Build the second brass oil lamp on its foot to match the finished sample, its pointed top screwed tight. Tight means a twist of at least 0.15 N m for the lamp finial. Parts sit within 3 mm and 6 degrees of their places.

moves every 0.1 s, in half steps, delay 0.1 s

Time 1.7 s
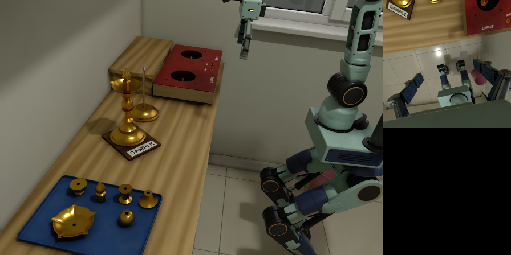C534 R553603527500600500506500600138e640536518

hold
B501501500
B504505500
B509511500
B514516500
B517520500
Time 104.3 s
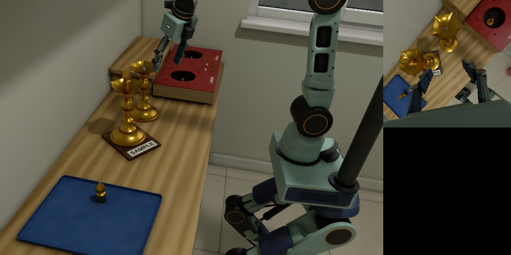C534 R489611505478595521566499575089e589537468

R505512413495490492487
R497516414495490492500
R487518415493488493487
R483518415493488493500
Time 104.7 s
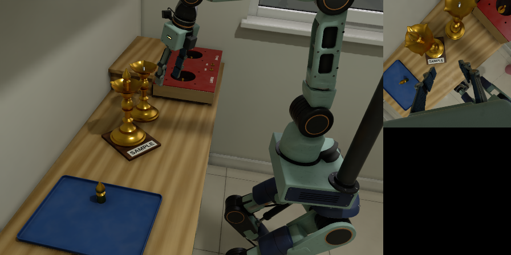C534 R491614486481597517560498580071e591536467

R481518419495490492487
R477520418496490494500
R475520418496490494491
R473520420496490494500
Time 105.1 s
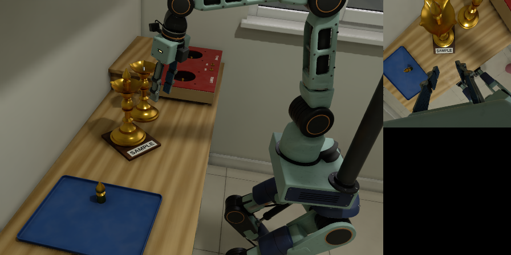C534 R487618467486598512553498585052e583538464

R472522422496488494500
R468526422496488494500
R464530427496490494500
R460532429496490494500
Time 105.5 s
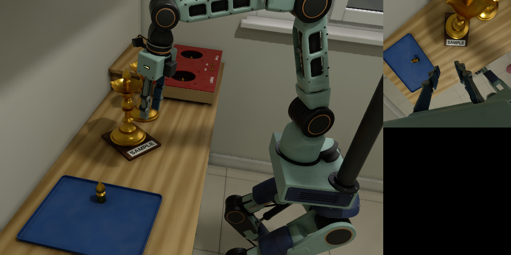C534 R480623450490599508545497589047e573541460

R456532431494490495500
R453534438494490495500
R447538442496488494500
R443540442496488494500
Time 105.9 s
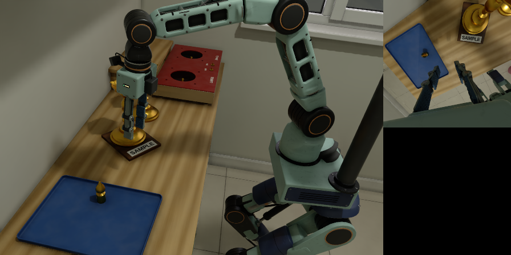C534 R471630435494600504539499592047e558549454

R439540445496490494500
R442544451496490496500
R448552454496490496500
R459562461
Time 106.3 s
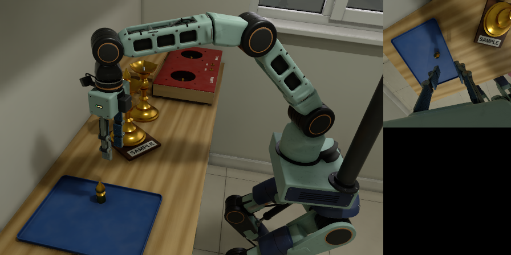C534 R458639423499600501530499595047e541563448

R467574469
R480580480
R489582491
R498576498
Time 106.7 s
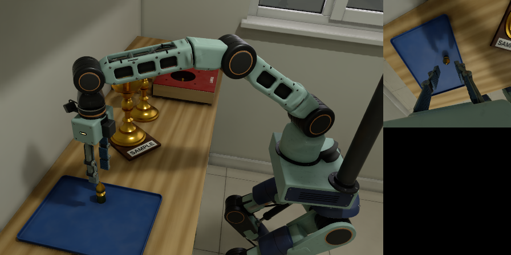C534 R451655416501600500528500596047e532575444

R500566502
R502554502
R500544502
R500534500
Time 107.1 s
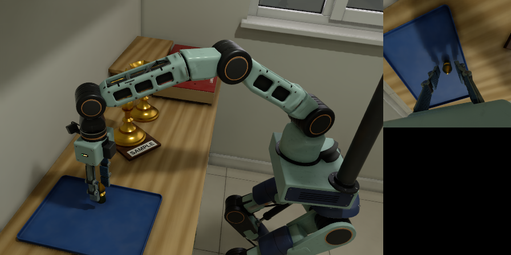C534 R450669416501600500528500596047e530578444

R500526500
hold
R500502500
hold
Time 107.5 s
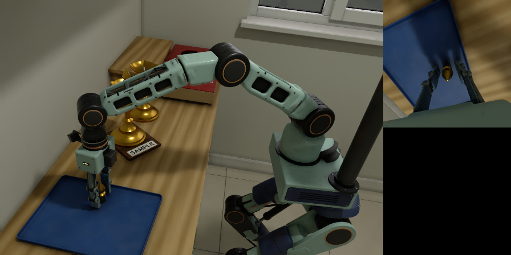C534 R450676416500600500528500596047e530580443

hold
R500500500500500500460
R500500500500500500460
R500500500500500500460
R500500500500500500463
